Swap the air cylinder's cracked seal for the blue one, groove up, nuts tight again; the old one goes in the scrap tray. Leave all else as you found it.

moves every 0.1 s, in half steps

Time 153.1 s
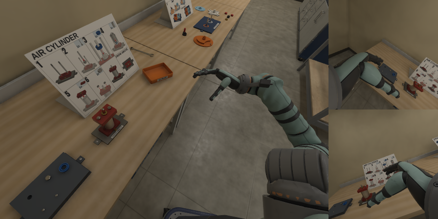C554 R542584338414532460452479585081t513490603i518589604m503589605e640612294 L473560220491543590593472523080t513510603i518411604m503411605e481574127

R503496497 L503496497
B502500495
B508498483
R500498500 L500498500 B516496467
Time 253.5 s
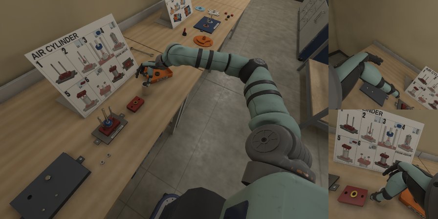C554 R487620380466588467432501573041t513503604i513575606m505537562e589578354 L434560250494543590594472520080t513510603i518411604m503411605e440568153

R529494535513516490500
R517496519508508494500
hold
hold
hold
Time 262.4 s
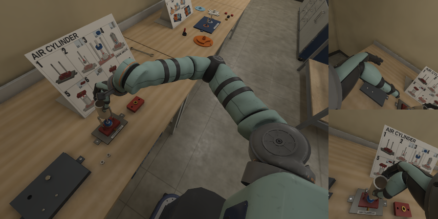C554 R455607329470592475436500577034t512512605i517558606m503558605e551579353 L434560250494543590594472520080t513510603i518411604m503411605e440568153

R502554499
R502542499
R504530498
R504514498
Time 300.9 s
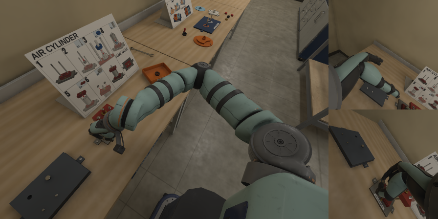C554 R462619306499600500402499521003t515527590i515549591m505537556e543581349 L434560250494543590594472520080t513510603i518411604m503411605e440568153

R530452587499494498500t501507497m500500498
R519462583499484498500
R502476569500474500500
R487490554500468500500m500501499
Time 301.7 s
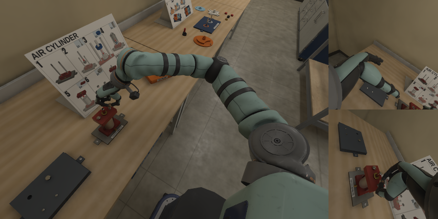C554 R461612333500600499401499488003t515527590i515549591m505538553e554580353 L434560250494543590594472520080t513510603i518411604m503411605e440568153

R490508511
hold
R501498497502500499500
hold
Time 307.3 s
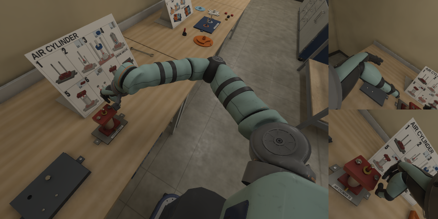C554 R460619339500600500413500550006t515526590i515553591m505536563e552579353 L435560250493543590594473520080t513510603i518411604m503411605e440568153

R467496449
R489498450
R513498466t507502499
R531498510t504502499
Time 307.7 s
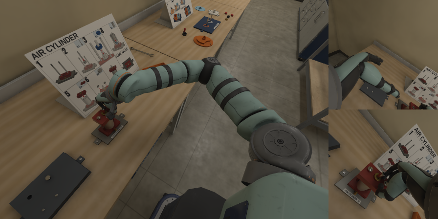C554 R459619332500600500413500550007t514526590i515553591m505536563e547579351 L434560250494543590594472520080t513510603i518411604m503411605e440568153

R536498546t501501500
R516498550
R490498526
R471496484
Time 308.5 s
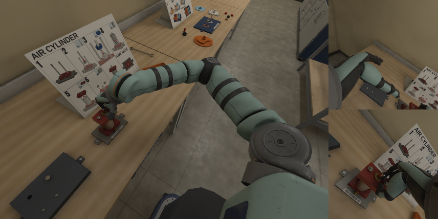C554 R458619332500600500413500550007t514526591i515553591m505536563e547579351 L434560250494543590594472520080t513510603i518411604m503411605e440568153

R536496546
R516498550
R490498526t499500500
R471496484
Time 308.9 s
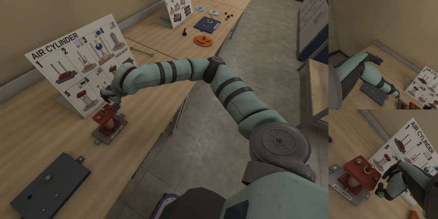C554 R460619339500600499413500550006t515526590i515553591m505536563e552579353 L435560250493543590594473520080t513510603i518411604m503411605e440568153

R467496449
R490498452t501500500
R514498468t507503499
R531498510t504502499
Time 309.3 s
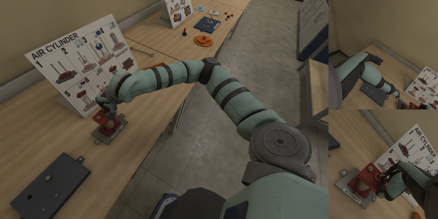C554 R458619332500600500413500550007t514526591i515553591m505536563e547579351 L434560250494543590594472520080t513510603i518411604m503411605e440568153

R536496546
R515498548
R489498525
R471498484
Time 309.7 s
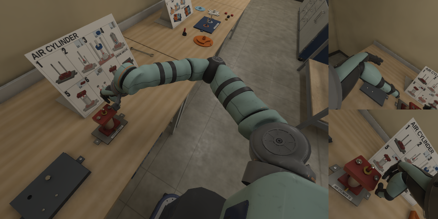C554 R460619339500600499413500550006t515526590i515553591m505536563e551579353 L435560250493543590594473520080t513510603i518411604m503411605e440568153

R467498451t499500500
R490498452
R513498466
R531498510t504502499
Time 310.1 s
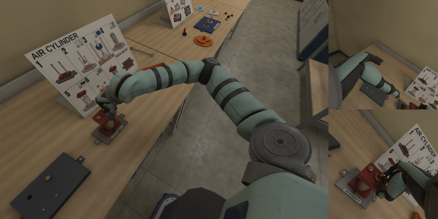C554 R459619332500600500413500550007t514526591i515553591m505536563e547580351 L434560250494543590594472520080t513510603i518411604m503411605e440568153

R535496544t501498500i499503500
R519498538
R498496510
R485494491
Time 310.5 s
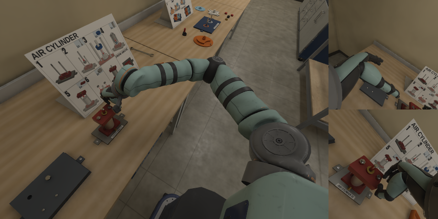C554 R461619337500600500413500550010t515524591i514556591m505536563e552579353 L435560250493543590594473520080t513510603i518411604m503411605e440568153

R482494479t500499500
hold
R499496494
hold
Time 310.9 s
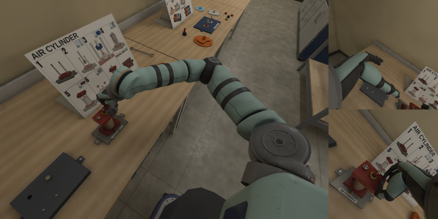C554 R459618335500600500413500550011t514523591i514556591m505536563e549579352 L434560250494543590594472520080t513510603i518411604m503411605e440568153

hold
R509500509t500503500i500497500
R512502517t500502499i500498499m500500499
R514500518t500505498i501495498m500500498
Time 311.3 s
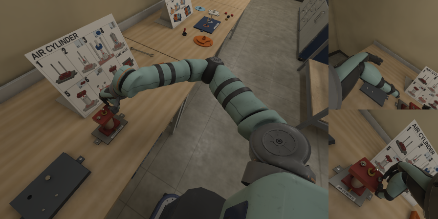C554 R460619337500600500413500550008t515525590i515554591m505536562e550579353 L434560250494543590594472520080t513510603i518411604m503411605e440568153

R512498517t500499500i500499500m500501500
R501496513t500503499i500496499m500500499
R489496505t500499501i500501501m500500501
R476498476t500501500i500498500
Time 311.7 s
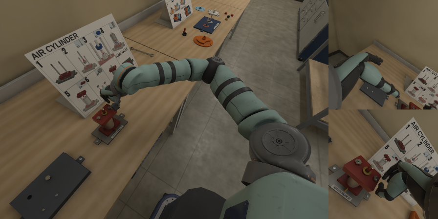C554 R459619339500600500413500550005t515527590i515552591m506536562e551579353 L434560250493543590594472520080t513510603i518411604m503411605e440568153

R473498449t500499501i500501501
R493496450
R515498465t509501500
R528498509
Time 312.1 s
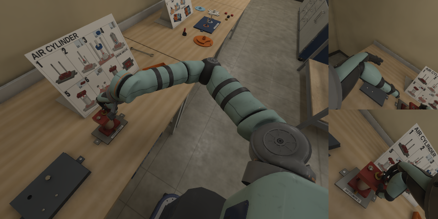C554 R459619332500600500413500550007t514526591i515552591m506536562e547580351 L434560250494543590594472520080t513510603i518411604m503411605e440568153

R533496544
R517498554t500501500
R494498531t499500500
R473498488
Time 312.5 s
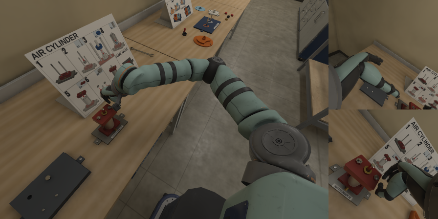C554 R460619339500600499413500550006t515526591i515553592m506536562e552580353 L435559250493543590594473520080t513510603i518411604m503411605e440568153

R467498451
R489496450
R514496468t505503499
R532498512t503502499
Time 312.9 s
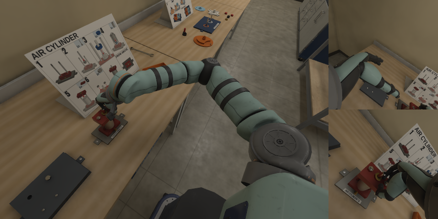C554 R459619332500600500413500550007t514526591i515553592m506536562e547580351 L434560250494543590594472520080t513510603i518411604m503411605e440568153

R537498545t501498500i499503500
R520498541
R500498515
R485496491
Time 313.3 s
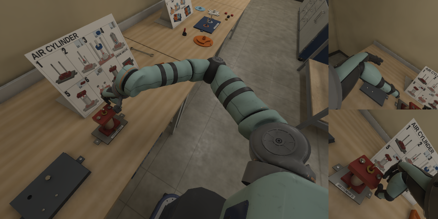C554 R461619338500600500413500550010t514524591i514556592m506536562e552580353 L435560250493543590594473520080t513510603i518411604m503411605e440568153

R482494479
R488494483
hold
hold
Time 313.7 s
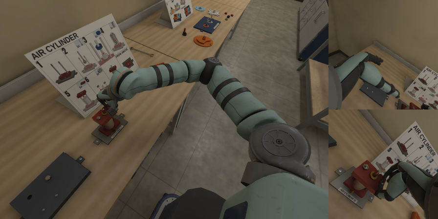C554 R459619335500600500413500550010t514524591i514556592m506536562e549580352 L434560250494543590594472520080t513510603i518411604m503411605e440568153

hold
hold
hold
R500500496500474500500
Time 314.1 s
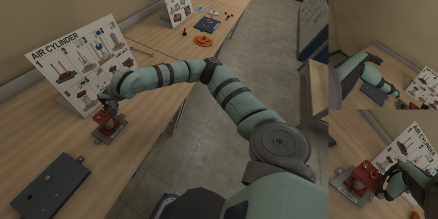C554 R459619335500600500412500547010t514524591i514556592m506536562e549580352 L434560250494543590594472520080t513510603i518411604m503411605e440568153

R500500496500446500500
R501498497501436502500
R502496499501440502500t500503500i500497500
R501496502499464503500t500505500i501495500
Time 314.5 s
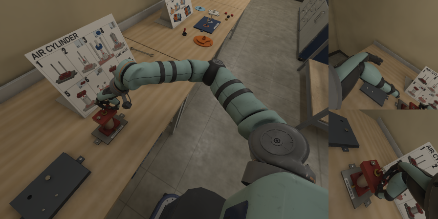C554 R459619335500600500400500509010t515524591i514555592m506536562e553582353 L434560250494543590594472520080t513510603i518411604m503411605e440568153

R500498500498488501500i501495500
R501498497500498500500t500501500i501495500
Rt500497500i500495500
Ri500495500
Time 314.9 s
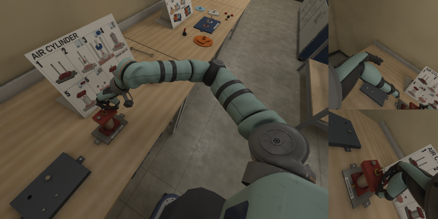C554 R459619335499600500400499504005t514526591i515549592m506536562e553583353 L434560250493543590594472520080t513510603i518411604m503411605e440568153

Rt500502498i500497498
Rt501512495i502491494m500500498
Rt502518491i503486490m500500497
Rt503518491i504484489
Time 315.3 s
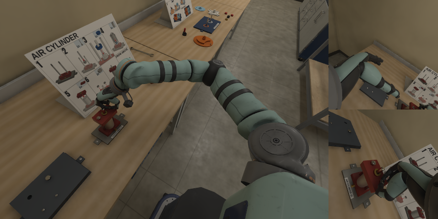C554 R458619335499600500400499504003t515527590i516548592m506537560e553583353 L434560250494543590594472520080t513510603i518411604m503411605e440568153

R504496498500506500500t502518490m500500497
R504498498499540498500i504483488
R504498498499576498500m500500497
R504498498502592499500
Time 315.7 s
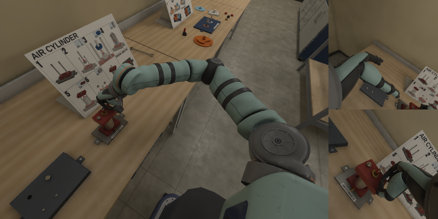C554 R459619335500600499405501533003t514527591i515548592m506537557e551581353 L434560250493543590594472520080t513510603i518411604m503411605e440568153

R505498498502596499500
R505498498500598500500m500500497
R505498498501592502500
R504498498503562501500
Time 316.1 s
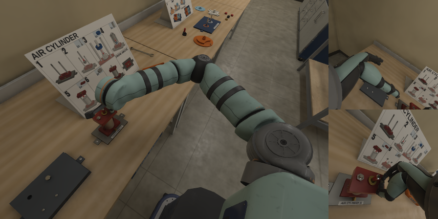C554 R459619335500600500455500589003t513527591i515548592m506537554e539575348 L434560250493543590594472520080t513510603i518411604m503411605e440568153

R504498498502528499500t502514493i503486492
Rt501505498i501495498
R504496498500490500500t501499500i500501500m500500501
R504496498500458500500t501498500
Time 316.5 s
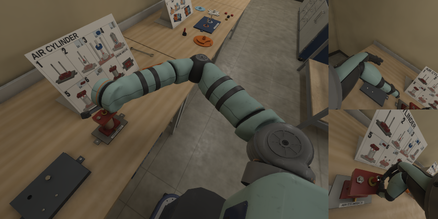C554 R459619335500600500454500589004t513527591i515549593m506537554e537574347 L434560250494543590594472520080t513510603i518411604m503411605e440568153

R502494499500434500500t501497500i500502499
R503492501501452502500t500497500i500502499
R503494501501482502500t499494500i499507499m500500501
R501496497500496500500t500497500i499506500m500500504
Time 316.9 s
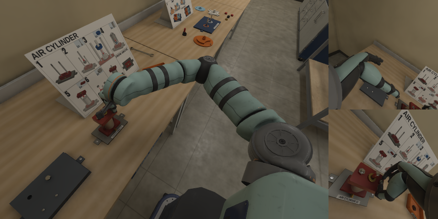C554 R459618335500600501431499572011t513522590i515554592m506537555e543578350 L434560250493543590594472520080t513510603i518411604m503411605e440568153

Rm500500505
R502492499t501501500i500501500m500500505
R502470499m500500504
R501448497500496500500i500499500
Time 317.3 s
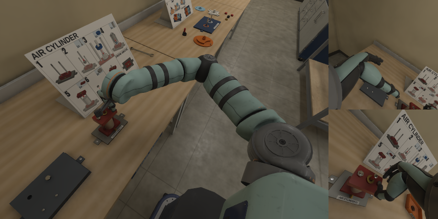C554 R459614335500600500430500572012t514522590i514556592m506536561e543576350 L434560250494543590594472520080t513510603i518411604m503411605e440568153

R499452492504484498500t500501500
R495470485507474497500
R492486482507468497500
R489494481507466497500
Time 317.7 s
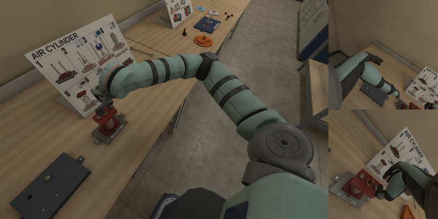C554 R457609332502600505417498556011t514523591i514556592m506536562e543574350 L434560250494543590594472520080t513510603i518411604m503411605e440568153

R491496480507468497500
R491496480507468497500
R492498482507466497500
R494498481507466497500
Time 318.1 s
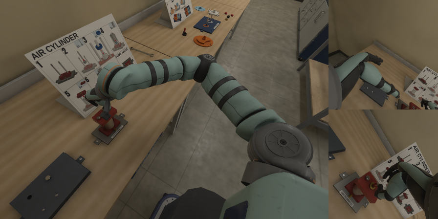C554 R455609328503599512406499534011t514523591i514556592m506536562e542575349 L434560250494543590594472520080t513510603i518411604m503411605e440568153

R493496479508466499500
R491496480508466499500
R492502482507466497500
R492508482507468497500
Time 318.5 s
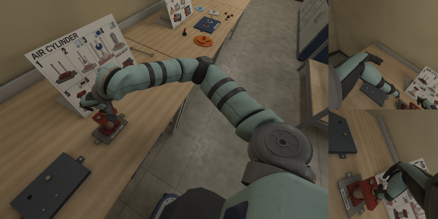C554 R452610324501598519400500508011t514523591i514556592m506536562e540577349 L434560250494543590594472520080t513510603i518411604m503411605e440568153

R496520486505478498500
R499528494502490499500
R501520497500496500500
hold
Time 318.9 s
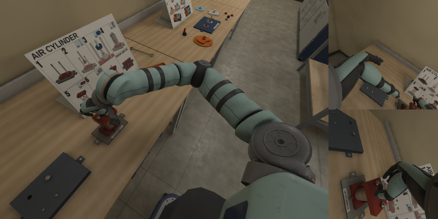C554 R451615323501598520400501500011t514523591i514556592m506536562e540581348 L434560250494543590594472520080t513510603i518411604m503411605e440568153

hold
hold
R504502498501484502500
R504510498501470502500
R503516501500472500500
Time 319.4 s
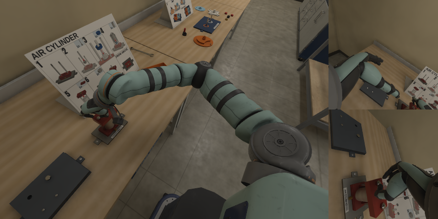C554 R452616323498598521401500489011t514523591i514556592m506536562e542582349 L434560250494543590594472520080t513510603i518411604m503411605e440568153

R503518501500478500500t500502500i500497500
R504512500t500504500i500495500
Rt500504500i500495500
R502496499t500503500i500495500
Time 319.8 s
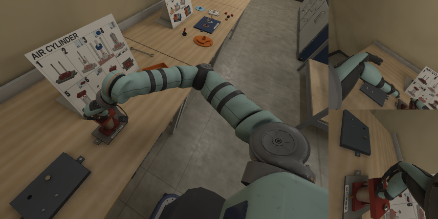C554 R452619323496598520402500479006t514526591i515552592m506536562e543585349 L434560250494543590594472520080t513510603i518411604m503411605e440568153

Rt500502500i501495500
Rt500501500i500499500
Rt501505497i502493496m499500499
Rt502512493i503487491m500500497
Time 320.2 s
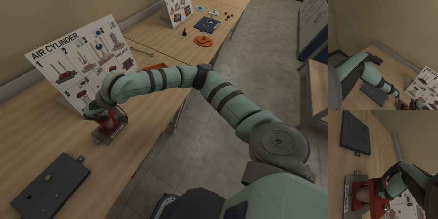C554 R452619323496598520402500479003t515528590i516549592m505536561e543585349 L434560250494543590594472520080t513510603i518411604m503411605e440568153

R502498499500506500500t503517490i504482488
R504498498500544500500t502517490m500500497
R503498501500586500500m500500497
R503498501500606500500
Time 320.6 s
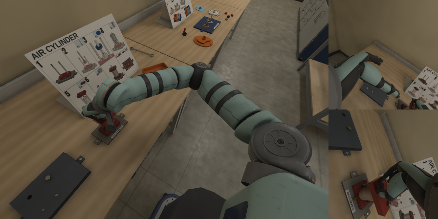C554 R452619323505598520402500522003t513528590i515549592m505537557e539582348 L434560250493543590594472520080t513510603i518411604m503411605e440568153

R503498501500604500500m500500497
R504498500503570501500
R504498500503532501500t503514492i503486491
R505498502500508500500t502505498i501495498m500500501
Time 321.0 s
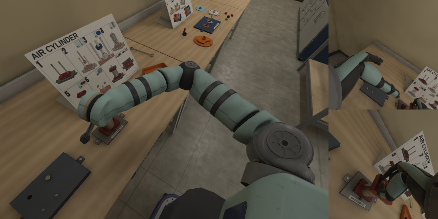C554 R452619323512598517420500560003t511527591i515549592m506537555e529578342 L434560250494543590594472520080t513510603i518411604m503411605e440568153

R505496502500496500500t502500500i500501500
R505494502500484500500t501499500
R504494500500478500500t501498500i499502500
R504496498500484500500t500497500i499503500
